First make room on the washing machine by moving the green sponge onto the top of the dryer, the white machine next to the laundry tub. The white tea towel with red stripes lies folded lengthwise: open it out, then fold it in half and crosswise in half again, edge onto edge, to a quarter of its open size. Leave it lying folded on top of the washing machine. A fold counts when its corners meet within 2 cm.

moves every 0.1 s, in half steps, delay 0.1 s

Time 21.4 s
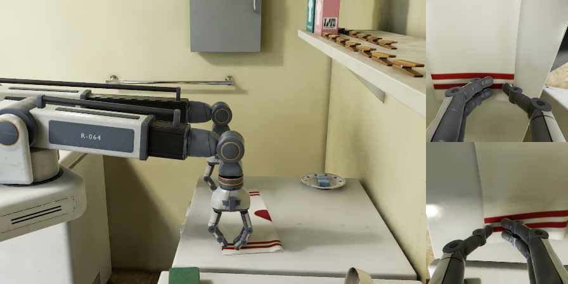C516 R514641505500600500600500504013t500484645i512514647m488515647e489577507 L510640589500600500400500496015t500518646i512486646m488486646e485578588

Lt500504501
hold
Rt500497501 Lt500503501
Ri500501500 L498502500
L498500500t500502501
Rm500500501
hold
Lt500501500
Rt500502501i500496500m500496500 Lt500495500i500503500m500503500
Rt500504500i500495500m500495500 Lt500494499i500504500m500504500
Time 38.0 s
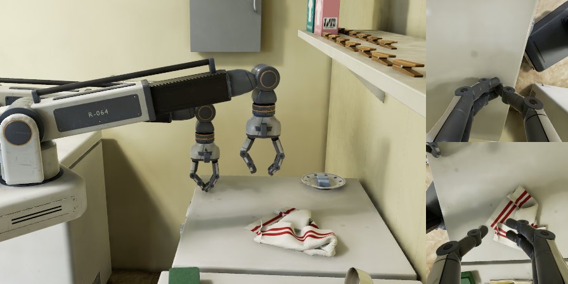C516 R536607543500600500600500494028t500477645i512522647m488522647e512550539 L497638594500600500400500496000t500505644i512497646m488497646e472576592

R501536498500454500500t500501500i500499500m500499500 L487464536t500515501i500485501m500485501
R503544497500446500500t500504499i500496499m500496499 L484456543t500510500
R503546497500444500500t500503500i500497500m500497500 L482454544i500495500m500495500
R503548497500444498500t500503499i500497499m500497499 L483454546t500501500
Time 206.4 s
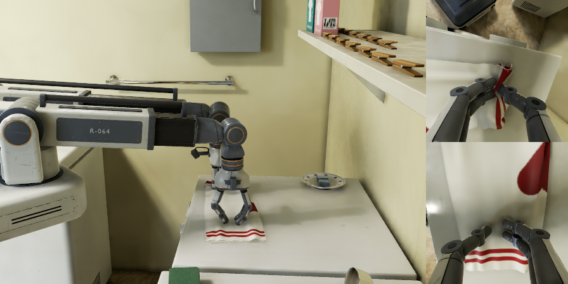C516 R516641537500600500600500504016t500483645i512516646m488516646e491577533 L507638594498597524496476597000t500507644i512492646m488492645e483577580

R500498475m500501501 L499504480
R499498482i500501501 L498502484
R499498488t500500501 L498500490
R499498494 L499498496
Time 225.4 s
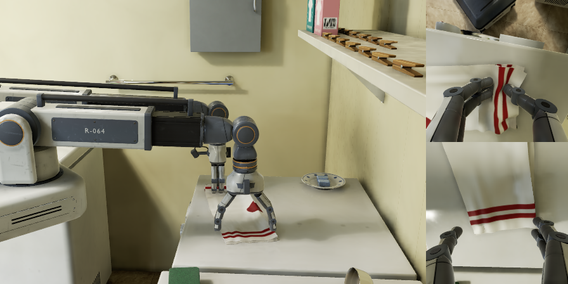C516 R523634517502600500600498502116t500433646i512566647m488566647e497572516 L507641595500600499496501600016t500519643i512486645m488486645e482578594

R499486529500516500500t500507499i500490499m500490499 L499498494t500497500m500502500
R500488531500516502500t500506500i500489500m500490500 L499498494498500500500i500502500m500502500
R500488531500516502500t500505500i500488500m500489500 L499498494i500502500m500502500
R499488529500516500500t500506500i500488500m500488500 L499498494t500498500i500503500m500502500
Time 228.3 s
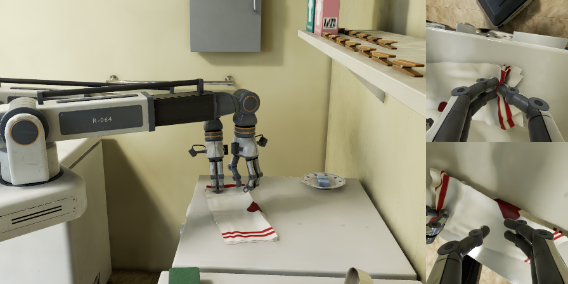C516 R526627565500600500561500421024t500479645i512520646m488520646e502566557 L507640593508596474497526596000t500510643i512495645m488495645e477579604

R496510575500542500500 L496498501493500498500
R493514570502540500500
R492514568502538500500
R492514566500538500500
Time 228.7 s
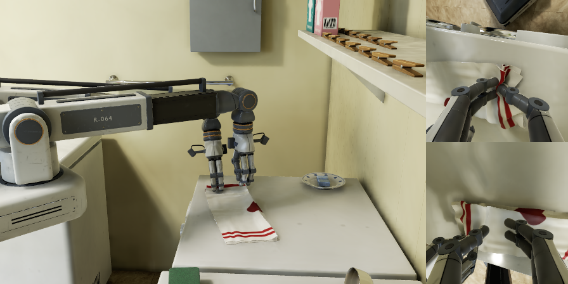C516 R525629581500600500533500405025t500478646i512520647m488520646e503568571 L507639593510594468497533595000t500510643i512495645m488495645e476580608

R491514564500536500500
R494510549501528498500
R496504532501518498500
R496500517500510500500
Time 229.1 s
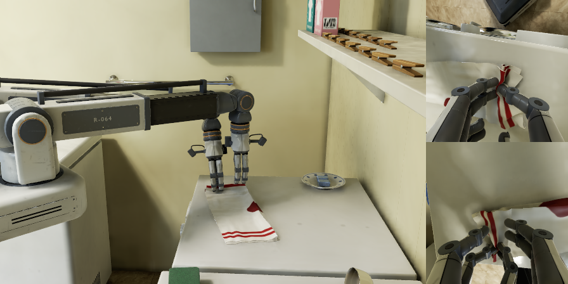C516 R524632594500600500508500400025t500478646i512520647m488520646e502570582 L507640593510594468497533595000t500510643i512495645m488495645e476580608

hold
hold
hold
hold
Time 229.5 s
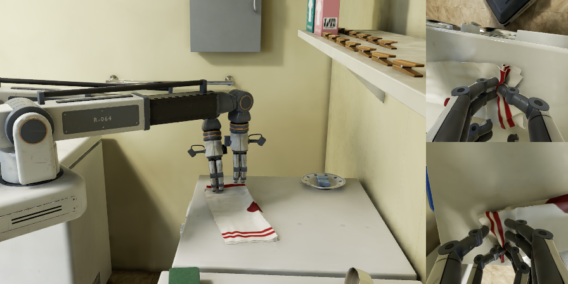C516 R524633596500600500504500400025t500478646i512520647m488520646e502571584 L507639593510594468497533595000t500510643i512495645m488495645e476580608

hold
L498496499
R497496497
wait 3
R500506500i500501500
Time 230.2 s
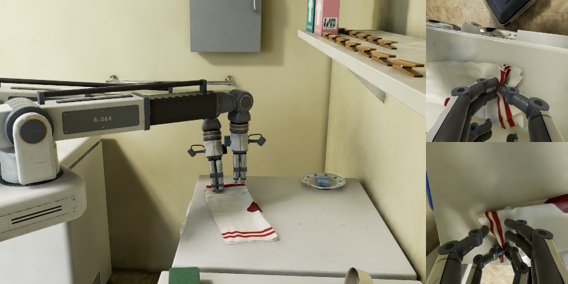C516 R524633596500600500504500400025t500478646i512520647m488520646e502571583 L507639593510594468497533595000t500510643i512495645m488495645e476580607

R500516498
R501524498498500500500
R501526496
R500524498498500499500
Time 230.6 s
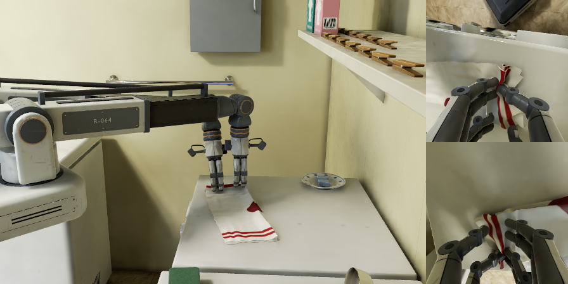C516 R525638596499600499504499400026t500478646i512521647m488520646e503575584 L507639593510594468497533595000t500510643i512495645m488495645e476580607

R498518499
R498512500
R498508499t500502500i500497500m500498501
R497504497t500504499i500497499m500498500
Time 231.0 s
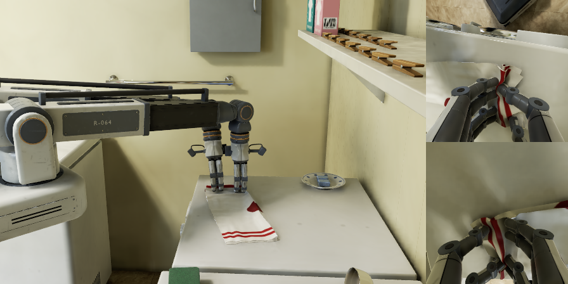C516 R525641596500600498504498400026t500478646i512521647m488520646e503577584 L507639593510594468497533595000t500510643i512495645m488495645e476580607

R497500495t500507498i500494498m500496499
R499500494502500500500t500508497i500493498m500494498
R499498494
R499498494t500504499
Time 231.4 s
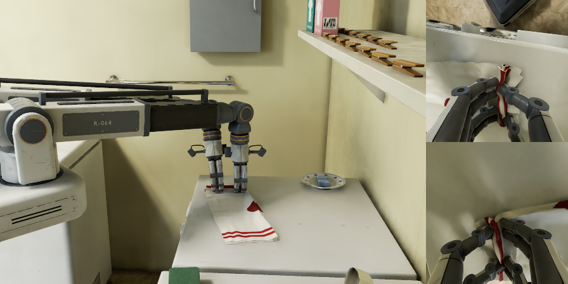C516 R524641595500600499504499400012t500486643i512514645m488515645e503578583 L507639593510594468497533595000t500510643i512495645m488495645e476580607

R499496494t500503500i500497500m500498500
R499496494502500501500m500498500
R499496494t500502500i500498500m500498500
R499496494502500500500t500502500i500498500m500498500
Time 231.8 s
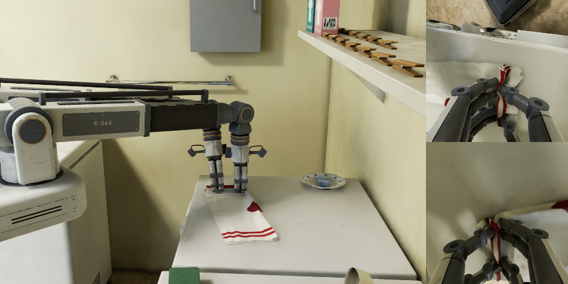C516 R525641594500600500504500400007t500489643i512512645m488513645e503578582 L507639593510594468497533595000t500510643i512495645m488495645e476580607

R497496495504500499500t500502500i500498500m500498500
Rt500502500i500498500m500498500
Rt500502500i500498500m500498500
Rt500502500i500498500m500498500
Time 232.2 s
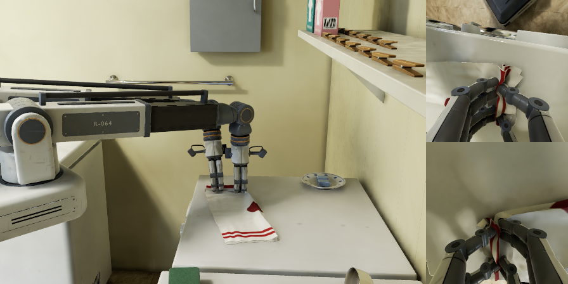C516 R524641593500600502504502400002t500491643i512510645m488511645e502578580 L507639593510594468497533595000t500510643i512495645m488495645e476580607

Rt500502500i500498500m500498500
Rt500503499i500497499m500497499
hold
Ri500497499
Rm500498500
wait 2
R500490498 L499490496502500500500
R499480496502500501500t500503499 L499482496504500501500
R496464493507500502500 L499470494509500504500
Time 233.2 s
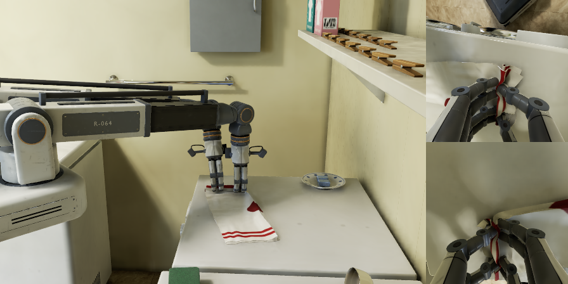C516 R525641593500600502504502400000t500492643i512508645m488508645e503577580 L507639592510594468497532595000t500510643i512495645m488495645e476580607

R496452491509500502500 L498458492514500505500
R496440491509500502500m500498499 L498446490513500503500
R496428493507500502500 L498436492511500503500
R495416497507500502500 L500420498509500504500
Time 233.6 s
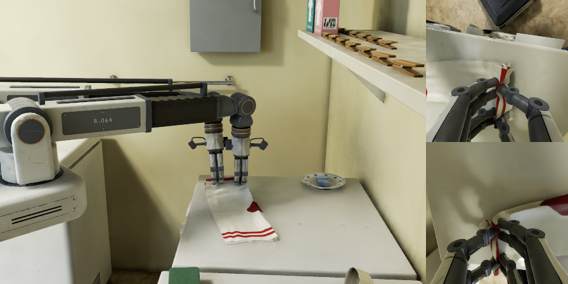C516 R524630591498600508504508400000t500493643i512508645m488508645e503567575 L507630591507597477496524597000t500510643i512495645m488495645e478569601

R496406499507500502500 L498406500507500502500
R496398501 L498398500504500501500
R499394502502500501500 L498396500504502501500
R498394507504500501500 L499396502504502501500
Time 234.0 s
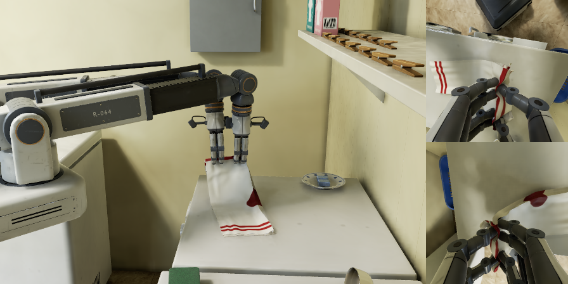C516 R524613591497599511504511401000t500493643i512508645m488508645e503555573 L507613591506598481496519598000t500510643i512495645m488495645e478556600

R498396507 L498396507504500499500
R496400509 L497398511503500497500
R496402516502498500500 L496400516505500495500
R497404519 L496404517506500492500
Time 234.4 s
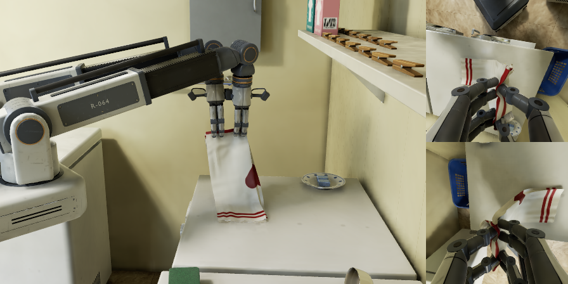C516 R524590593497599513504513401000t500493643i512508645m488508645e504533575 L507590593507599484497516599000t500510643i512495645m488495645e478533600

R497404519501500498500 L496406517506500490500
R495408520 L496408517506500490500
R494412518499500496500 L495412520506500490500
R496420517500500494500 L496420517505498488500
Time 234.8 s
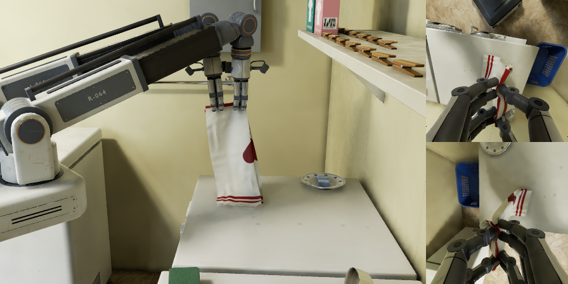C516 R523573597498599514504514401000t500493643i512508645m488508645e504520577 L507573596512598488497512599000t500510643i512495645m488495645e475521600

R496428517502500493500 L496428517503498489500
R496438516504500491500 L496438516504500491500
R495448514504500491500 L495448514504500491500
R494460510502500493500 L496462509504500493500
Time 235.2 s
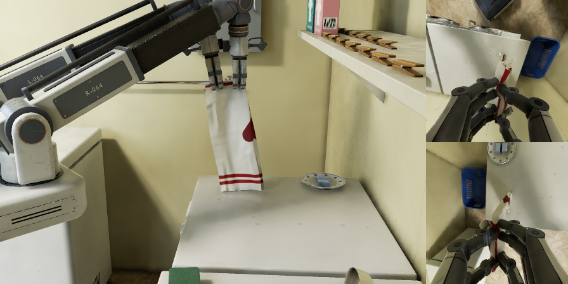C516 R523558601503599515505515401000t500493643i512508645m488508645e501508580 L506558600520598491497509600000t500510643i512495645m488495645e472508602

R496472507501500496500 L498474507503500495500
L499484502
R498494500
hold
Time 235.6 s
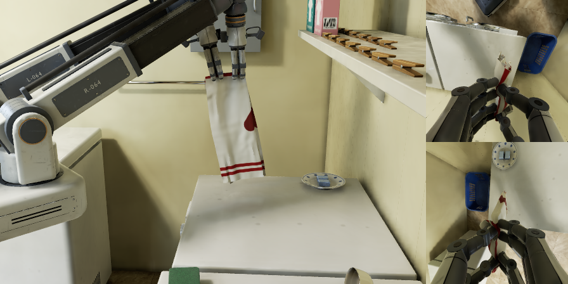C516 R523552602506598516506516401000t500493643i512508645m488508645e500503581 L506552602523597493498508600000t500510643i512495645m488495645e470504603

hold
hold
hold
hold
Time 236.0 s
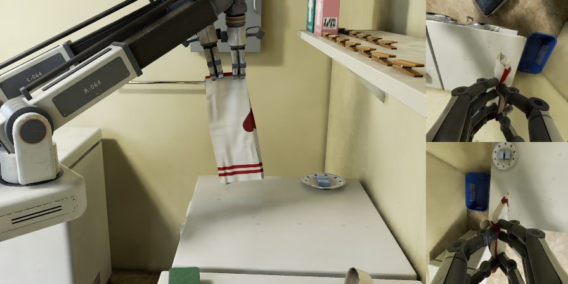C516 R523552602506598516505516401000t500493643i512508645m488508645e500503581 L506552602523597493498508600000t500510643i512495645m488495645e470504602

hold
hold
hold
hold
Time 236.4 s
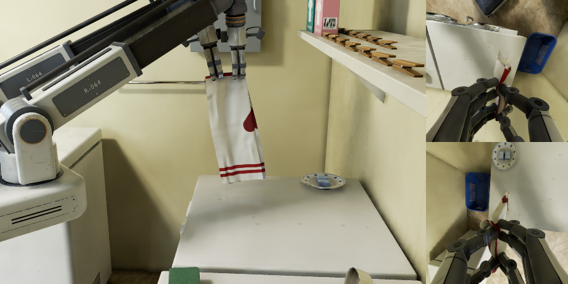C516 R523552602506598516505516401000t500493643i512508645m488508645e500503581 L506552602523597493498508600000t500510643i512495645m488495645e470504602

hold
hold
hold
hold
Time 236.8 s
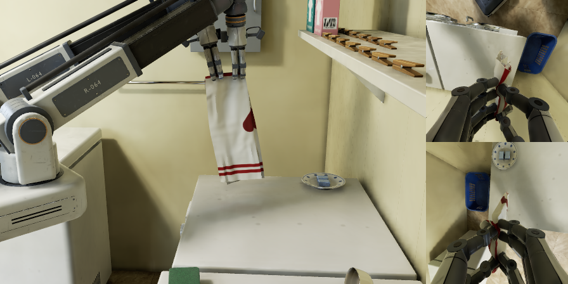C516 R523552602506598516505516401000t500493643i512508645m488508645e500503581 L506552602523597493498508600000t500510643i512495645m488495645e470504602

hold
hold
R498498499 L498496499500500498500
R498500499 L498494499
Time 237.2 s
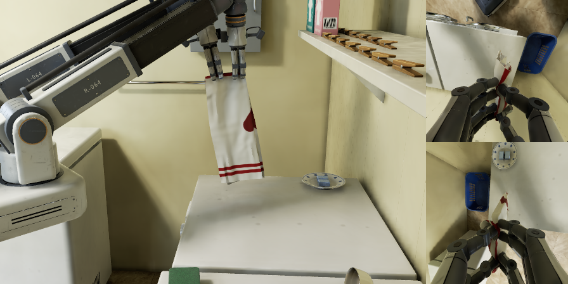C516 R523552602506598516505516401000t500493643i512508645m488508645e500503581 L506552602523597493498508600000t500510643i512495645m488495645e470504602

R498502499 L498492500
R496504499499500502500 L498490500501500498500
hold
R496500501 L496492499
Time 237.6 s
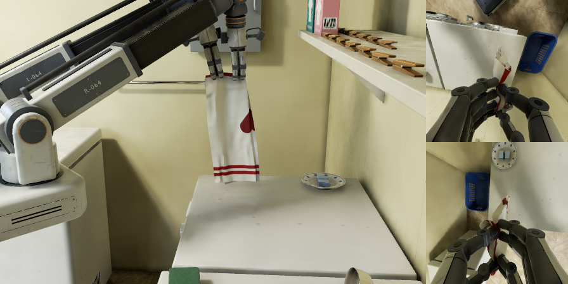C516 R523553602506599516505516401000t500493643i512508645m488508645e500504581 L507551602524597493498508600000t500510643i512495645m488495645e469503603

hold
hold
R498498499 L498498499
L498498499500500498500
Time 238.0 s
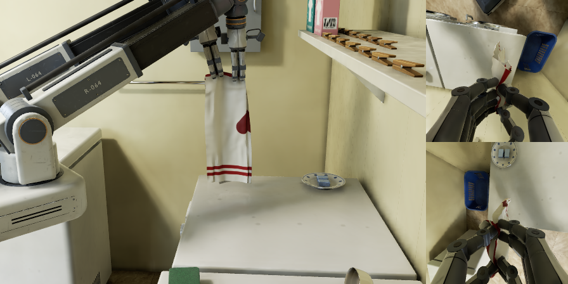C516 R523554602505599516505515401000t500493643i512508645m488508645e500504581 L506551602525597494498507600000t500510643i512495645m488495645e469503602

hold
hold
hold
hold
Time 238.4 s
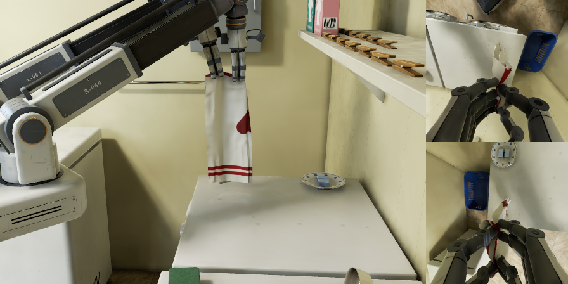C516 R523554602505599516505515401000t500493643i512508645m488508645e500504581 L507551602525596493498507600000t500510643i512495645m488495645e469503602

hold
hold
hold
hold
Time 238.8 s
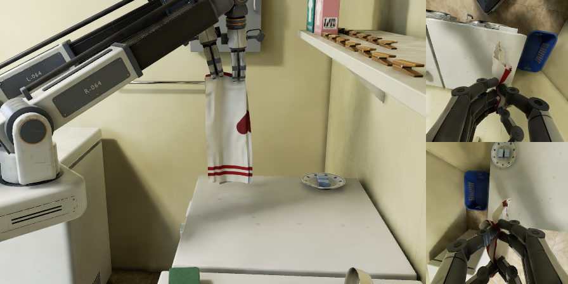C516 R523554602505599516505515401000t500493643i512508645m488508645e500504581 L507551602525596493498507600000t500510643i512495645m488495645e469503602

hold
hold
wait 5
R496494499 L496498499500500502500
R494492500 L494500500
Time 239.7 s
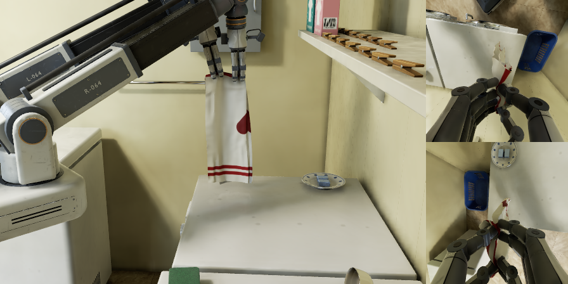C516 R523554602505599516505515401000t500493643i512508645m488508645e500504581 L507551602525596493498507600000t500510643i512495645m488495645e469503602

R489490499501500498500 L491502498499500504500
R487488499503500497500 L487502499497500505500
R487486499503500497500 L487502499498500507500
R489486499 L488504501500500506500
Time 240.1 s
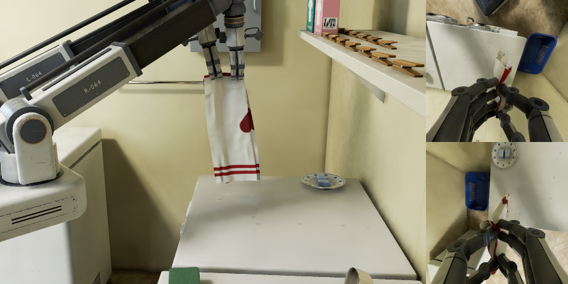C516 R521552602506598517505517402000t500493643i512508645m488508645e498503580 L505552602522597492498508600000t500510643i512495645m488495645e469503603

R489488499501500498500 L492504500499500504500
R491490498 L494502500499500502500
R494494500502500500500 Lm500502500
L496498499
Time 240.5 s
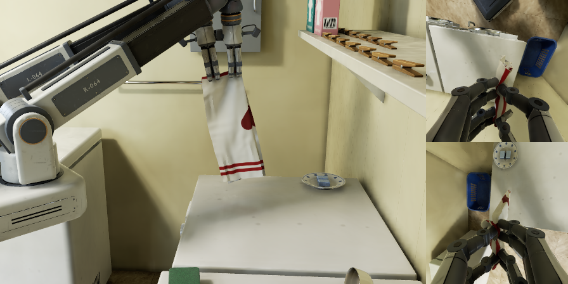C516 R520551602508598518506517402000t500493643i512508645m488508645e496502580 L504553602519598492497509600000t500510643i512495645m488495645e470504603

hold
Li500503499m500502499
hold
hold
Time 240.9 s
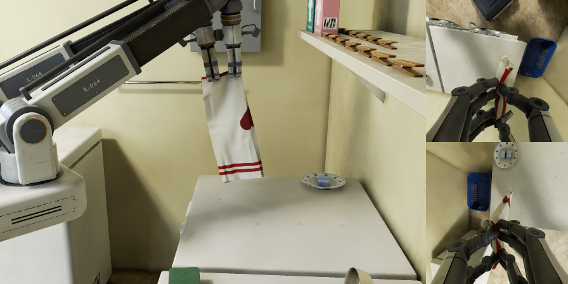C516 R520551602507598518506518402000t500493643i512508645m488508645e496502580 L504553602519598492497509600000t500510643i512495645m488495645e469504603

Lm500502499
hold
hold
hold
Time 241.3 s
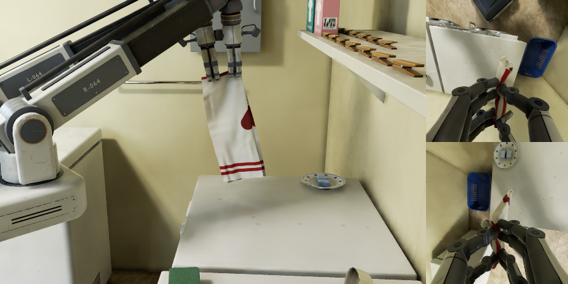C516 R520551602507598518506518402000t500493643i512508645m488508645e496502580 L504553602519598492497509600000t500510643i512495645m488495645e469504603

hold
hold
hold
hold
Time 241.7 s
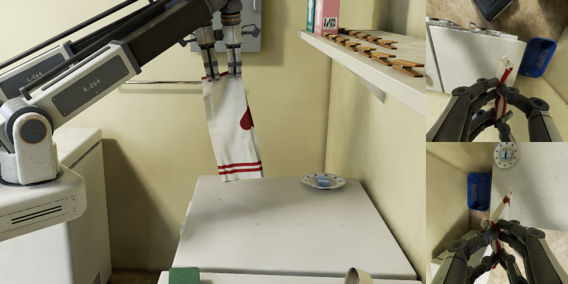C516 R520551602507598518506518402000t500493643i512508645m488508645e496502580 L504553602519598492497509600000t500510643i512495645m488496645e469504603

hold
hold
hold
hold
